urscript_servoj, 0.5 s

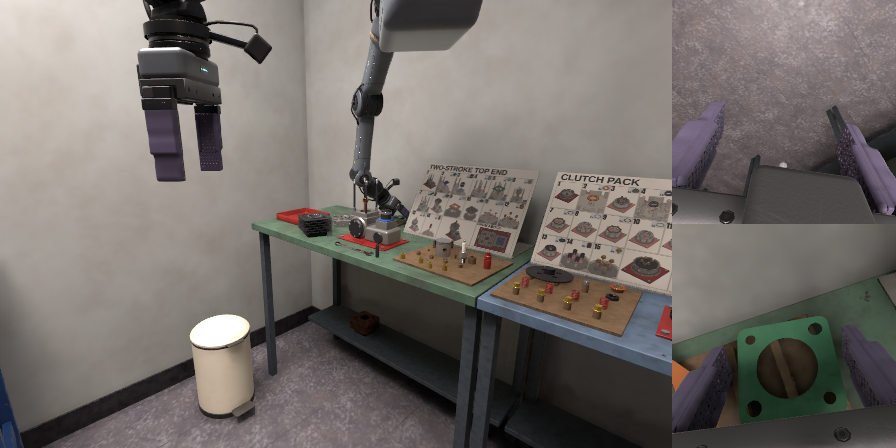R joints 21 44 -121 36 -46 -5 70, -31 -681 37, -60 -48 -64, -63 78 0, 89. L joints 8 84 -22 117 -80 -12 117, 325 458 361, 0 0 -100, 0 -100 0, 94. Torso joints 700. Base. Camera 113 883 403, 9 -96 -25, -100 -9 -1
servoj([0.3609, 0.7738, -2.1078, 0.6292, -0.7953, -0.0880, 1.2194]) # right
rq_move(13) # right
servoj([0.1422, 1.4673, -0.3892, 2.0407, -1.3963, -0.2026, 2.0502]) # left
rq_move(0) # left
set_torso([0.700])
set_base([0.000, 0.000, 0.0000])

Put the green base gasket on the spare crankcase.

rq_move(32) # right
set_base([0.000, 0.000, -0.0001])
